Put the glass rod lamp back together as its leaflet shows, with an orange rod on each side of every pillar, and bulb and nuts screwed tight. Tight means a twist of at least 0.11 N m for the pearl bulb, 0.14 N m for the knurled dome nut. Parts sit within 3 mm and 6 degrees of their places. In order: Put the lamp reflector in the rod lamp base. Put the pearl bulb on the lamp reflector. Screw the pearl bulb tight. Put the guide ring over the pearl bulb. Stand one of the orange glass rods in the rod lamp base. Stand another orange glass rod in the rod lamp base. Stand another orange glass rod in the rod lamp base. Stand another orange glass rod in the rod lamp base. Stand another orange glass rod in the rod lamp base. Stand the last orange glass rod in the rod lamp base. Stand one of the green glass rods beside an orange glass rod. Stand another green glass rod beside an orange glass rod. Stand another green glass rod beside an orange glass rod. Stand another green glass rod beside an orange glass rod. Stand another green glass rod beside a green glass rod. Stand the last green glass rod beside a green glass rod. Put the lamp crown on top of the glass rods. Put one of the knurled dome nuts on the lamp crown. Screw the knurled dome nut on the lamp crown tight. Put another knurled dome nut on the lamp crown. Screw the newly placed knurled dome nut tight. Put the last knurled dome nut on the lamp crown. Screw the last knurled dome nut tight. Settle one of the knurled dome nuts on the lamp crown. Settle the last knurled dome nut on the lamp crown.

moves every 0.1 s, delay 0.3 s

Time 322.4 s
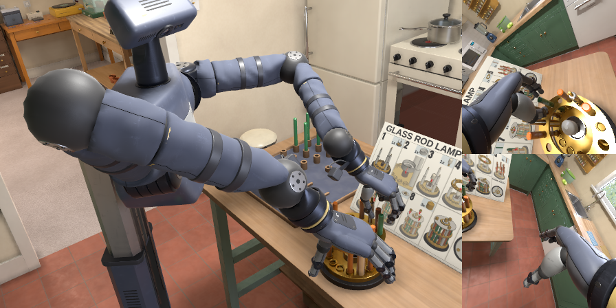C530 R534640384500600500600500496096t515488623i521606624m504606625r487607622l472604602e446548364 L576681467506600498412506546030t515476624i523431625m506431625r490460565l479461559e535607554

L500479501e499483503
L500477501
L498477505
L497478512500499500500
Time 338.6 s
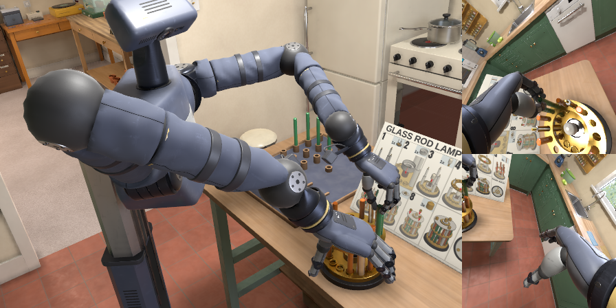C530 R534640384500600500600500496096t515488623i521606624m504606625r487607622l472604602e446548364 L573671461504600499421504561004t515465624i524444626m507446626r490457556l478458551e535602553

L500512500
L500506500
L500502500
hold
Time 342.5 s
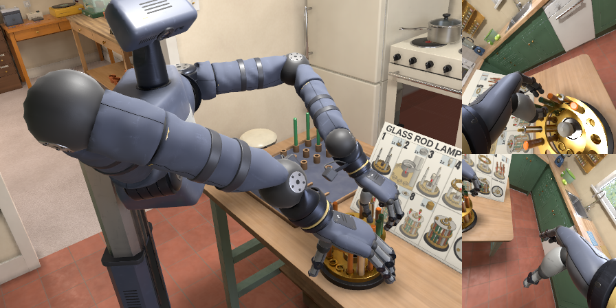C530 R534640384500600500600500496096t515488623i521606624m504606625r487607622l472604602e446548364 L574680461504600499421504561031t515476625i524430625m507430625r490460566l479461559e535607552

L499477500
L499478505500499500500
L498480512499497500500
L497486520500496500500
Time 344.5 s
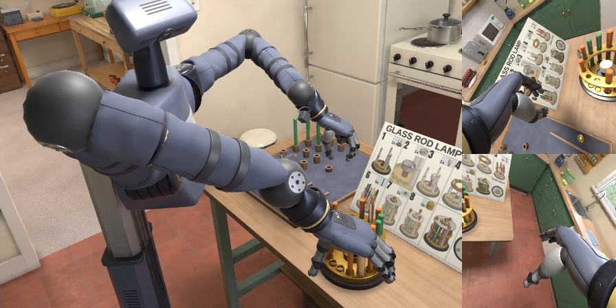C530 R534640384500600500600500496096t515488623i521606624m504606625r487607622l472604602e446548364 L562668528503600500403503525032t515477625i524430625m507430625r490460566l479461559e501600604

L492502544500492501500
L492502543500492500500
L493503544500492500500
L493503545501492501500
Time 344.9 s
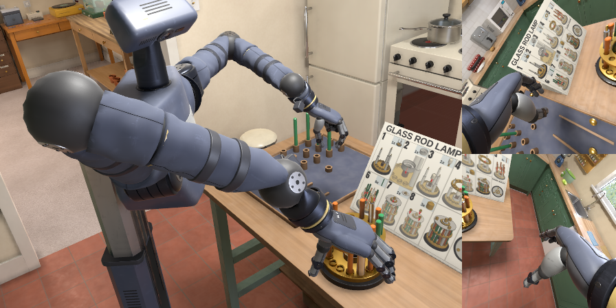C530 R534640384500600500600500496096t515488623i521606624m504606625r487607622l472604602e446548365 L559668548502600500401502513032t515477625i524430625m507430625r490460566l479461559e484603613

L494503547501492501500
L494502548500492500500
L493502547500492500500
L492502547500491501500
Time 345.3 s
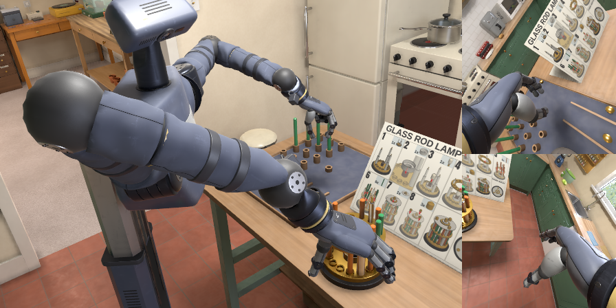C530 R534640384500600500600500496096t515488623i521606624m504606625r487607622l472604602e446548365 L555669567502600501400502500032t515477625i524430625m507430625r490460566l479461559e468606618

L492502547500491501500
L493502547500492500500
L494503547500492500500
L494503547500492500500e481505499
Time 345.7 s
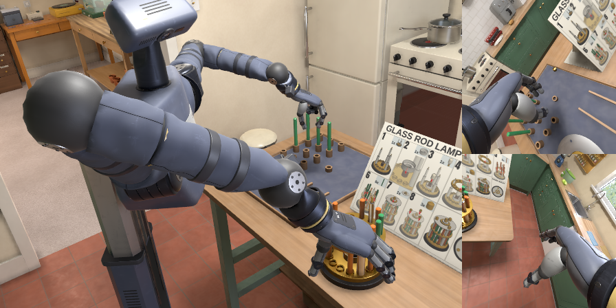C530 R534640384500600500600500496096t515488623i521606624m504606625r487607622l472604602e446548365 L552670586501600500401501489032t515477625i524430625m507430625r490460566l479461559e457608619

L493503545500492500500
L493503543500492501500
L493502542500492501500
L494502539500493500500e492504499
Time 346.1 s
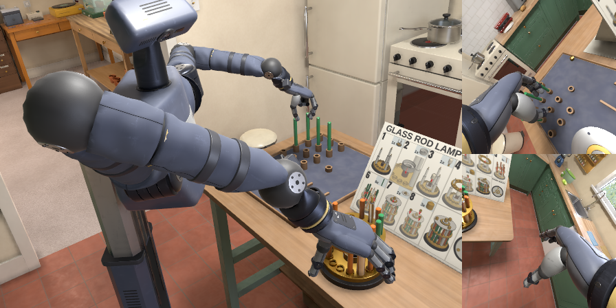C530 R534640384500600500600500496096t515488623i521606624m504606625r487607622l472604602e445549365 L548671606501600500403501477032t515477625i524430625m507430625r490460566l479461559e448609619

Re502497499 L495504534500494500500
L496510528500495500500e499502500
Re502498499 L498517522501496500500
L499522514e505502500
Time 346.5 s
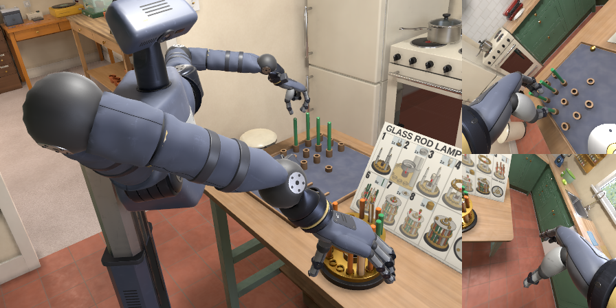C530 R534640384500600500600500496096t515488623i521606624m504606625r487607622l472604602e445548365 L545673625500600499406500466032t515477625i524430625m507430625r490460566l479461559e443610618

L500524508500499500500
L499524504
L499518501
L499510499
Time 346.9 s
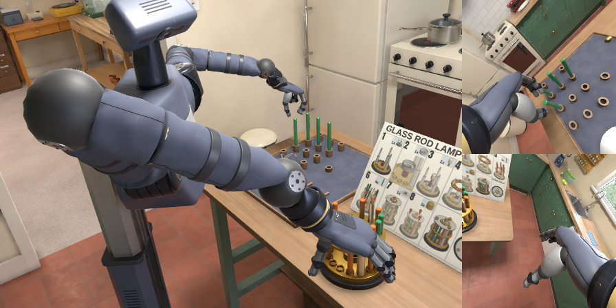C530 R534640384500600500600500496096t515488623i521606624m504606625r487607622l472604602e446548365 L544682632500600499407500462032t515477625i524430625m507430625r490460566l479461559e445610618

L500504499
hold
hold
hold
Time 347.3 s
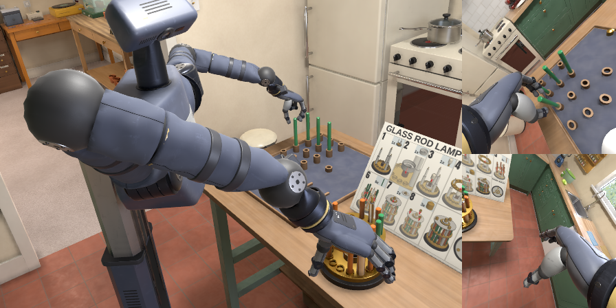C530 R534640384500600500600500496096t515488623i521606624m504606625r487607622l472604602e446548365 L544687632500600499408499462032t515477625i524430625m507430625r490460566l479461559e446610618

hold
hold
hold
L501499500
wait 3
Lt500494500i500505500m500505500
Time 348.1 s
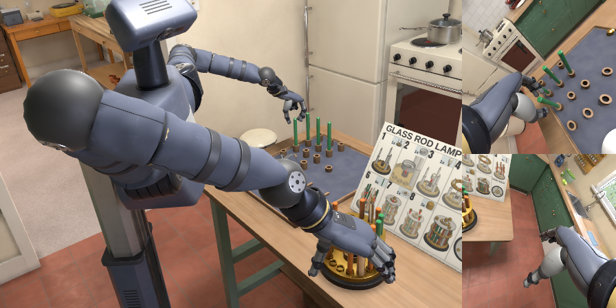C530 R534640384500600500600500496096t515488623i521606624m504606625r487607622l472604602e446548365 L544687632500600499408500462032t515477625i524430625m507430625r490460566l479461559e447610618

hold
Li500505500m500505500
Lt500495500i500505500m500506500
Lt500496500i500505500m500505500
Lt500496500i500505500m500506500
Lt500495500i499505500m500506500
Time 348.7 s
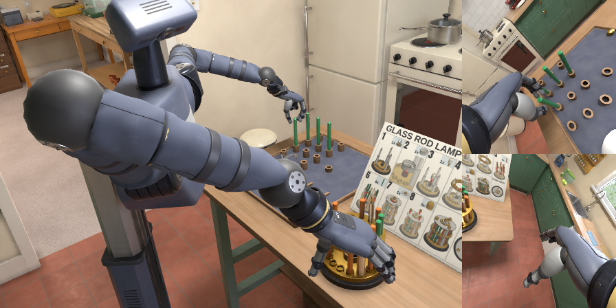C530 R534640384500600500600500496096t515488623i521606624m504606625r487607622l472604602e446548365 L544687632500600499408500462021t515471625i524435625m507435625r490460566l479461559e447610618

Lt500495500i499505500m500506500
Lt500495500i500505500m500506500
Lt499500500i500506500m500501500
Lt500495498i500502499m499503498
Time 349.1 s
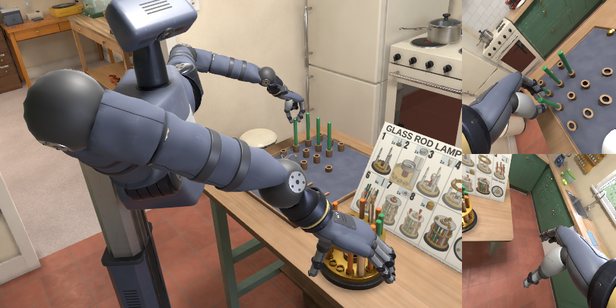C530 R534640384500600500600500496096t515488623i521606624m504606625r487607622l472604602e446548365 L544687632500600499408500462011t515467625i524440625m507441626r490460566l479461559e447610618

Lt500490496i499503498m499505497r500499499l500499499
Lt501485495i499503498m499506497r500500497l500500497
Lt501489497m500505498l501500497
Lr500500497l501500497
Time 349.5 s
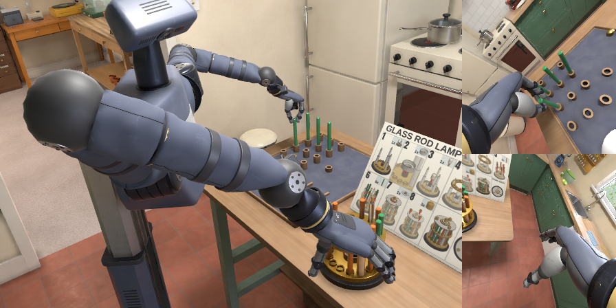C530 R534640384500600500600500496096t515488623i521606624m504606625r487607622l472604602e446548365 L544687632500600499408500462007t515466625i524444626m506444626r490460566l479461559e447610618

L500496500r500500497l501499497
L500491500
L500485500r500500497l500500498
L500481500r500499497l500500498
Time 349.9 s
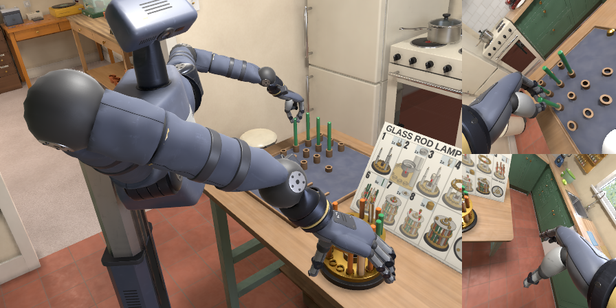C530 R534640384500600500600500496096t515488623i521606624m504606625r487607622l472604602e446548365 L544687632500600499408500462006t516464624i524443626m506444626r490460562l479461556e447610618

L500479499
L499479499
L500478496i498505498r500499498l500499499
L501477490500502500500t501489497i498506498m499506497e494504499
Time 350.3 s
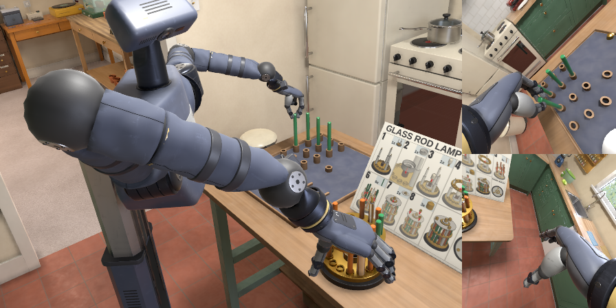C530 R534640384500600500600500496096t515488623i521606624m504606625r487607622l472604602e446548365 L544680632500600499408500462006t516464624i524443626m506444626r490460559l479460553e444610618

L501480484500504500500t501488496
L501485478500506500500r499499499l500499499
L501489472500508500500t501491497i499505498m500505498
L503491466500510500500i499506498r499499499
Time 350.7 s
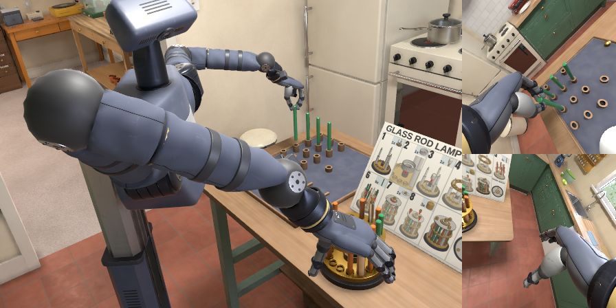C530 R534640384500600500600500496096t515488623i521606624m504606625r487607622l472604602e446548365 L544671629500600499407500464006t516464624i523443625m506444626r490459557l479459552e442611618

L504491460500511500500t500491497r500499499
L504491456500512500500
L503490454500512500500e508501501
L503490454500512500500
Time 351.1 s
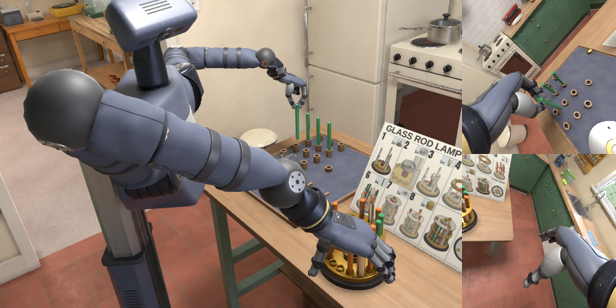C530 R534640384500600500600500496096t515488623i521606624m504606625r487607622l472604602e446548365 L545666619500600500403500474005t516464624i523443625m506444626r490458556l478459551e442610618

L503489454500512500500
L501489453500513500500
L501489452500513500500
L502489451499512500500
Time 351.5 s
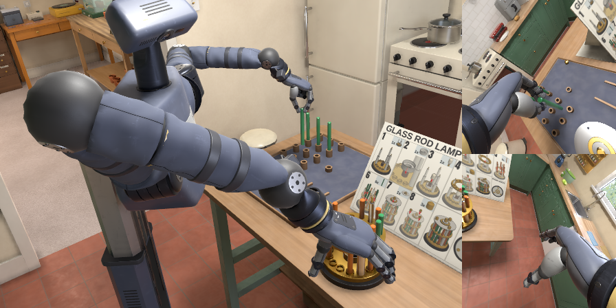C530 R534640384500600500600500496096t515488623i521606624m504606625r487607622l472604602e445549365 L548662596501600500400501494005t515464624i524443625m506444626r490457556l478459551e447610618

L502491452499512500500
L501491454500512500500
L502491455500512500500
L504492454499513500500e532489496
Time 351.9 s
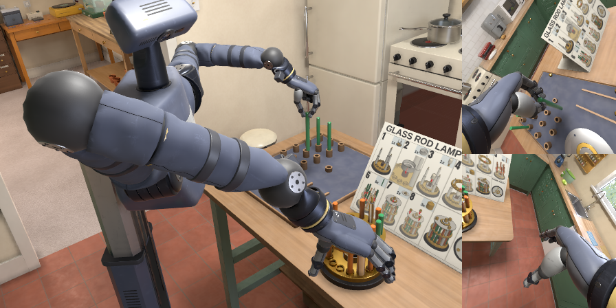C530 R534640384500600500600500496096t515488623i521606624m504606625r487607622l472604602e445548365 L549657575501600500401501513005t515464624i524444625m506444626r490457556l478459551e456607619

L504491453499513500500
L503490451500512499500e536486491
Re499503500 L502491452500512499500
L501491453500512500500e536487487
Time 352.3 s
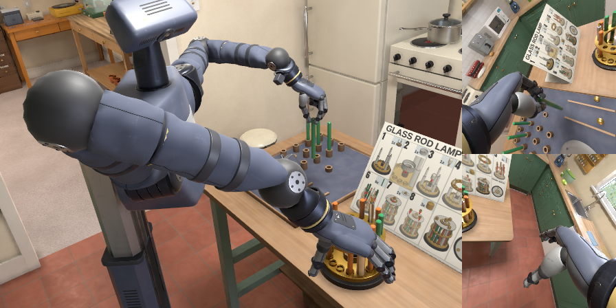C530 R534640384500600500600500496096t515488623i521606624m504606625r487607622l472604602e446547364 L550653555501600500405501531005t515464624i524444625m506444626r490457556l478459551e470603617

L501492453499512500500
L502491454499511499500
L503494455500511500500
L504496455500511500500
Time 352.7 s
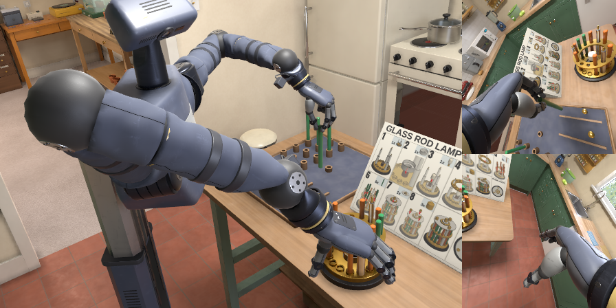C530 R534641384500600500600500496096t515488623i521606624m504606625r487607622l472604602e446548365 L552650534501600500412501548005t515464624i524444625m506444626r490457556l478459551e486598612

L504499455499511500500e535490474
L504500454499510500500
L504501455500509499500
L504500458500509499500
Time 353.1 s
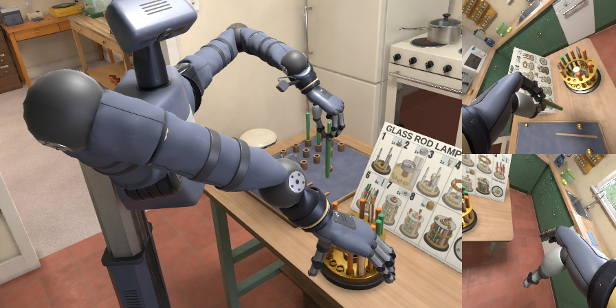C530 R534640384500600500600500496096t515488623i521606624m504606625r487607622l472604602e446548365 L554647514501600500422501562005t515464624i524444625m506444626r490457556l478459551e503593602

L504501465499508500500
L503503472499506500500t500489496i498507497
L502509480499505499500t500490497
L501517487t500491498i499506498m500504498e509505488
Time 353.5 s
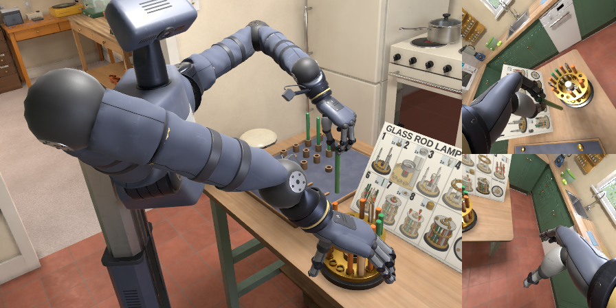C530 R534640384500600500600500496096t515488623i521606624m504606625r487607622l472604602e446548365 L556648495502600500431501573005t515464624i524444625m506444626r490457556l478459551e516592589

L500520493500502500500
L499515496
L499509499t501491497
L499504501
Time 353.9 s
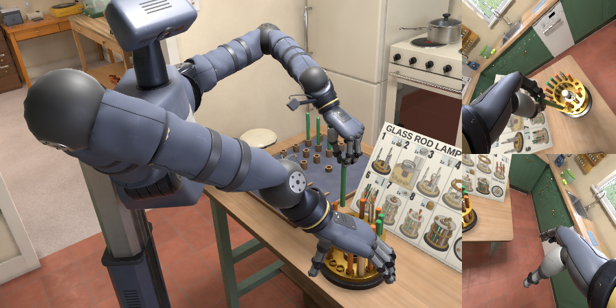C530 R534640384500600500600500496096t515488623i521606624m504606625r487607622l472604602e446548365 L557653487502600499436502577005t515464624i523444625m506444626r490457556l478459551e521594584

hold
hold
hold
hold
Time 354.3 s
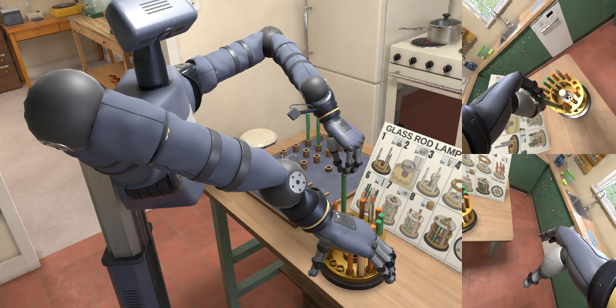C530 R534640384500600500600500496096t515488623i521606624m504606625r487607622l472604602e446548365 L557657487502600499437502577005t515464624i524444625m506444626r490457556l478459551e521595583

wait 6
L499501499
L499503498
L500504498501500501500
L500504498
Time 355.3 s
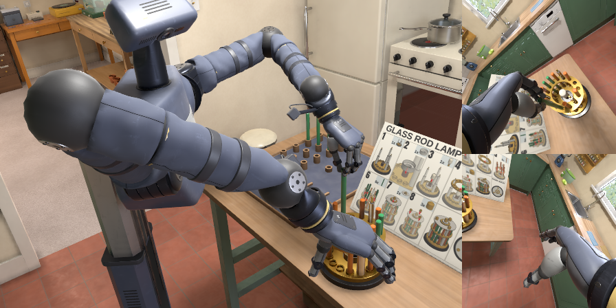C530 R534640384500600500600500496096t515488623i521606624m504606625r487607622l472604602e446548365 L557657487502600499437502577005t515464624i524444625m506444626r490457556l478459551e521595583

L499504498
L498504499
L499504500
L500504501
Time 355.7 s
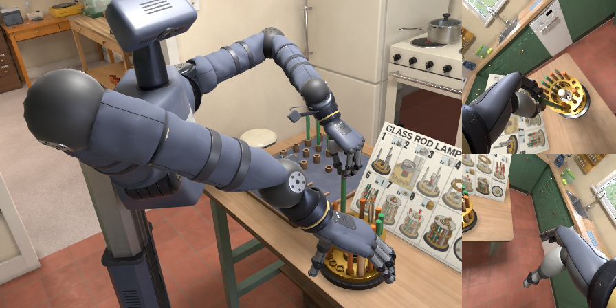C530 R534640384500600500600500496096t515488623i521606624m504606625r487607622l472604602e446548365 L557659486501600500437501577005t515464624i524444625m506444626r490457556l478459551e522596582

L500504501
L500504500
L500504500
L500503500
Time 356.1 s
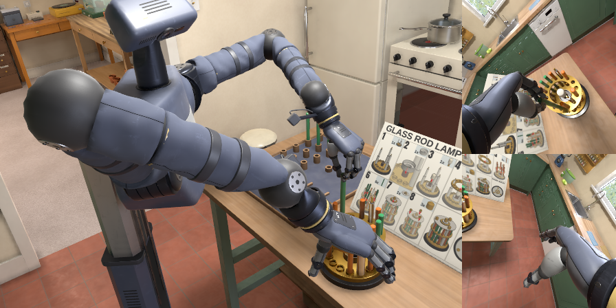C530 R534640384500600500600500496096t515488623i521606624m504606625r487607622l472604602e446548365 L557661486501600500437501577005t515464624i524444625m506444626r490457556l478459551e522597582

L500502500t502491497
hold
hold
hold
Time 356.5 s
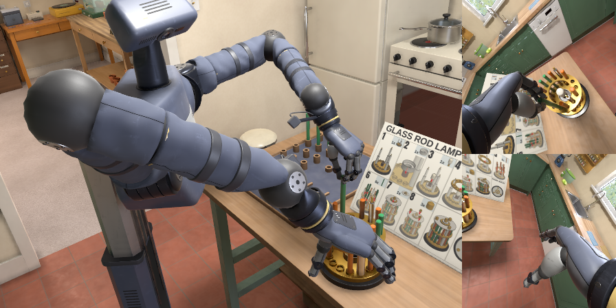C530 R534640384500600500600500496096t515488623i521606624m504606625r487607622l472604602e446548365 L557662486501600500437501577005t515464624i524444625m506444626r490457556l478459551e522598582

hold
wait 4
L500505500
L500511500
L499514500
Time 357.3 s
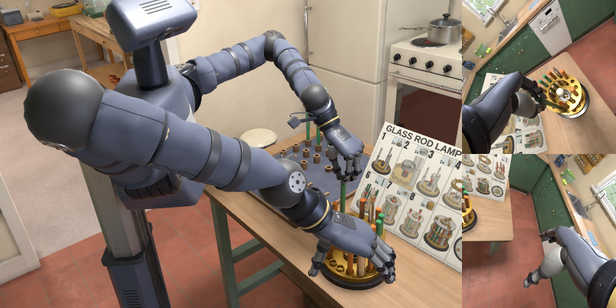C530 R534640384500600500600500496096t515488623i521606624m504606625r487607622l472604602e446548365 L557662486501600500437501577005t515464624i524444625m506444625r490457556l478459551e522598582

L500515501
L500516501
L500516501
L498517501499500500500
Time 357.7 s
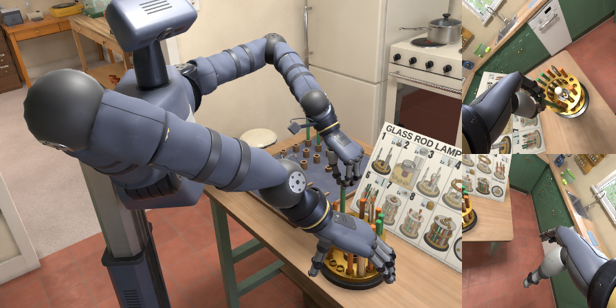C530 R534640384500600500600500496096t515488623i521606624m504606625r487607622l472604602e446548365 L557667486501600500437501577005t515464624i524444625m506444625r490457556l478459551e523600582

L498516501
L500515500
L501512500
L500507500
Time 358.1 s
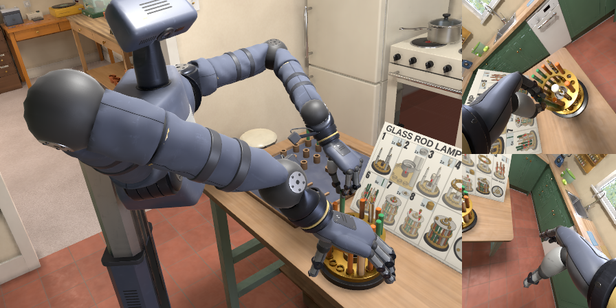C530 R534640384500600500600500496096t515488623i521606624m504606625r487607622l472604602e446548365 L556674486501600499437501577005t515464624i524444625m506444625r490457556l478459551e523605582

hold
hold
hold
hold
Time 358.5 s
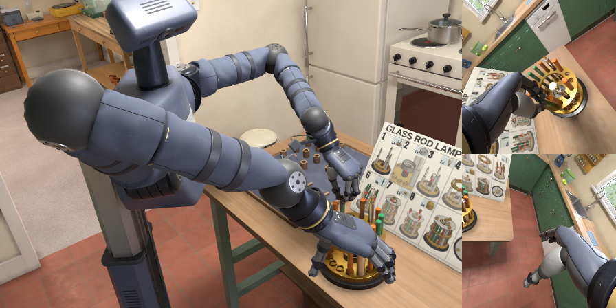C530 R534640384500600500600500496096t515488623i521606624m504606625r487607622l472604602e446548365 L556679486501600499437501577005t515464624i524444625m506444625r490457556l478459551e523608581

L501501501
L501502501499500500500
L500503501
L500503501
L500504501
L500504501
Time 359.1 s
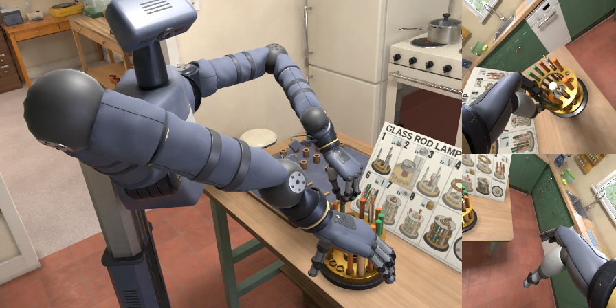C530 R534640384500600500600500496096t515488623i521606624m504606625r487607622l472604602e446548365 L557679487501600498437502577005t515464624i524444625m506444625r490457556l478459551e523609582

hold
hold
hold
hold
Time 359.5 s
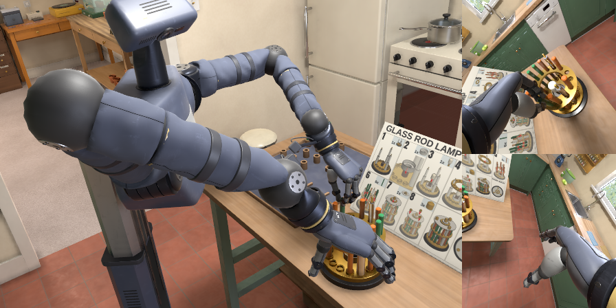C530 R534640384500600500600500496096t515488623i521606624m504606625r487607622l472604602e446548365 L557681487501600498437502577005t515464624i524444625m506444625r490457556l478459551e523610582

hold
Lt500496499i499503499m500502499
Lt500501500i500501500m500501500
Lt500502500i500498500m500498500
Lt500502500i500497500m500497500
Lt500503500i500496500m500495500
Lt500507500i500491500m500491500r500501502l500501501
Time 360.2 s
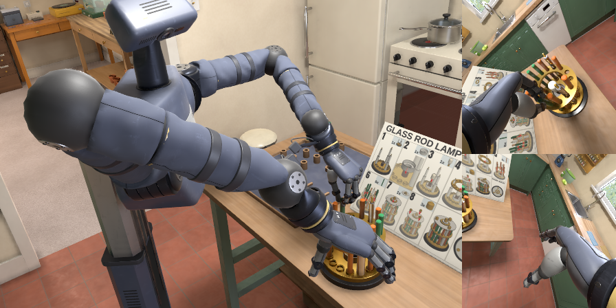C530 R534640384500600500600500496096t515488623i521606624m504606625r487607622l472604602e446548365 L557681487501600498437502577008t515466625i524443626m506444626r490457556l478459551e523610582

Lt500508500i500490500m500489500r500503503l500502505
Lr500502506l500501504
Lm500496500r500501504l500501503
Lr500500503l501501504
